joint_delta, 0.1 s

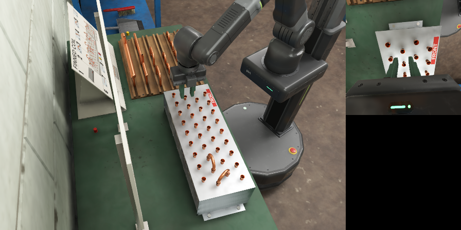R joints -5 37 82 0 62 -64, 575 -15 157, -1 1 -100, -94 35 1, 26. Torso joints 456. Base. Camera 1034 532 926, -37 -50 -78, -81 58 1

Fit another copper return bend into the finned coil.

R556493534499474444500 B500500500
